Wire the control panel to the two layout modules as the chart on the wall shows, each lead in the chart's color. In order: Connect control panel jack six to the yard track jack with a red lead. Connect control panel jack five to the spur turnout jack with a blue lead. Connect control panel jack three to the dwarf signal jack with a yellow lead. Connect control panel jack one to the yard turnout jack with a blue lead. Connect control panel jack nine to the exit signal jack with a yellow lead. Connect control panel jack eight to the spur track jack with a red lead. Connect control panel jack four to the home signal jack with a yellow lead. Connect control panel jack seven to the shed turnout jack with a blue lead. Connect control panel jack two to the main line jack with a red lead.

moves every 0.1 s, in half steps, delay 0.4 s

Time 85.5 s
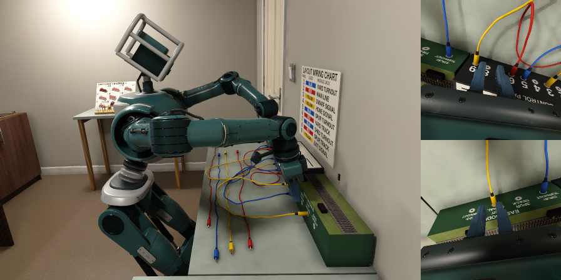C518 R552603432521598505507494600020e474542393 L555604497517597486501514599020e518531575

R468488482501536503500 L476488602503464503500e469474574
R469492480499534502500 L476496600505464504500e468482571
R468496482499532504500 L479498599503466503500e466486571
R468498484499532504500 L481496599503468503500e461490571
R469502485499532502500 L478498601503468503500e457496572
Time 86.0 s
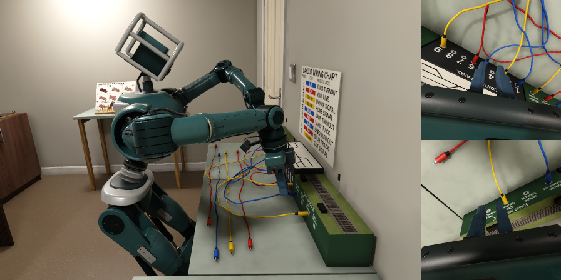C518 R544596427520598499537494593024e467541390 L548597521519598493472513595024e511521595

R472504483499534502500 L476500602503466503500e455500571
R472506483499534502500 L473500605503464503500e451508576
R471508485499534502500 L473502605503464503500e452528580
R471512485499536502500 L475510599503464503500e457550578
R475514487499538502505 L475516591505464504505e460552569
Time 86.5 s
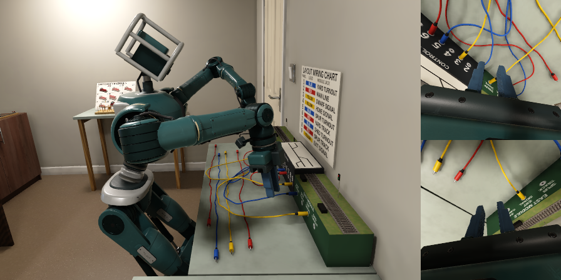C518 R535596423517598492563495577024e461544388 L542596548518598500444510582024e500519615

R477518487499538504500 L479520582505462504500e463546555
R479520488499536504500 L480520572503462503497e468546546
R479522488499536502497 L484524562503462503500e474540535
R481522493499536502500 L485526552503464503500e478528524
R483526494499538502500 L484528543505464504500e484532520
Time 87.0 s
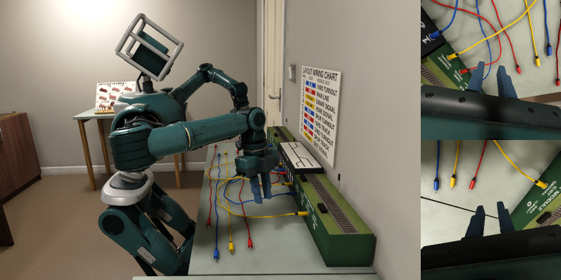C518 R528599419512598487586497552029e458546386 L535598575513599508419506559029e488530634

R486524493499538502500 L484526539505462504500e488532517
R488526493499536502500e503516499 L486526533504462501500
R489530494499534502500 L489528530504466501500
R487542495499526502500 L489538530501476503500e489528513
R489552496500516500500 L489550530501484503500e486536516
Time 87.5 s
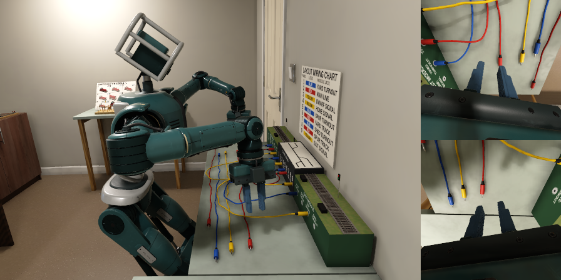C518 R523605416504598483598499519026e457548386 L530605589506599514404502528026e482540642

R492558499 L494558523
R496558499 L499558515
R498550499 L502548507
R499540502 L501540504e501522504
R499526502 L501526503
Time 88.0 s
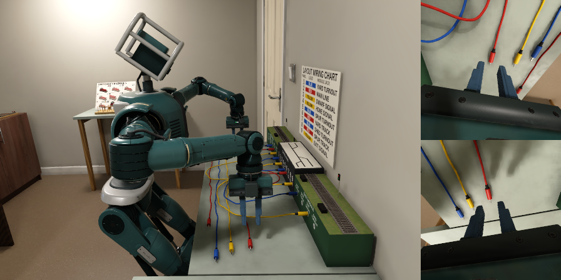C518 R520616415499598482600500496026e457552386 L527616598501599517400500504026e479547645

R500516500 L501516503
hold
hold
hold
hold
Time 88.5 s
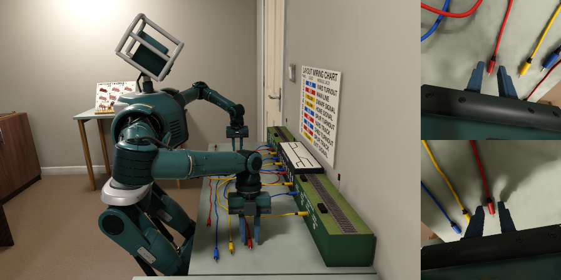C518 R519627415499598482600500496026e458553386 L527626599501598517400500504026e480552645

L499500497
hold
L498500499
hold
hold
hold
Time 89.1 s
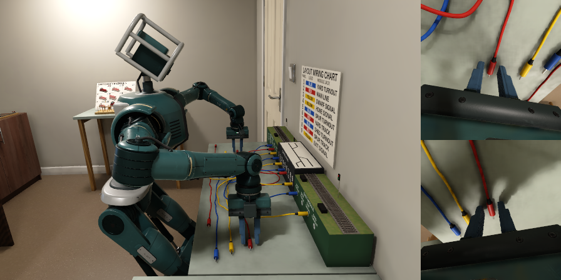C518 R519627415499598483600500496026e458553386 L527627599501598517400500504026e480552645

R501506496500500500492 L500506500500500500493
R502510494500500500474 L498510499500500500475
R501508496 L498508499
R501502498
hold
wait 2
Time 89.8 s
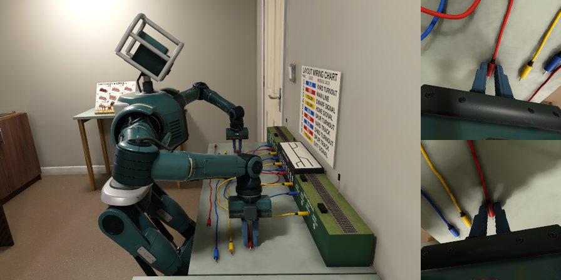C518 R520628414499598483600500496011e459554386 L527628599501598517400500504011e480552645

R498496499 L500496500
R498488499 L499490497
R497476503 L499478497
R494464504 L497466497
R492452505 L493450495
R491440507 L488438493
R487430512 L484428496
